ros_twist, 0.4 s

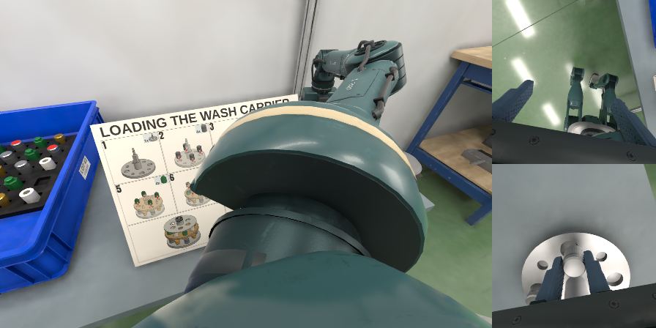R 33 -811 62, -1 -1 -100, -95 -31 1, 28. L 353 220 407, 0 0 -100, 0 -100 0, 110. Base. Head -72 42. Camera 55 -80 475, 23 -71 -67, -95 -31 0

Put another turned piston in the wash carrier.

right_twist: {linear: {x: 0.015, y: -0.003, z: -0.011}, angular: {x: 0.05, y: -0.03, z: 0.00}}
right_gripper: {position: 0.000}
left_twist: {linear: {x: 0.000, y: 0.000, z: 0.000}, angular: {x: 0.00, y: 0.00, z: 0.00}}
left_gripper: {position: 0.110}
cmd_vel: {linear: {x: 0.000, y: 0.000}, angular: {z: 0.000}}
head: {pan: 0.00, tilt: 0.00}
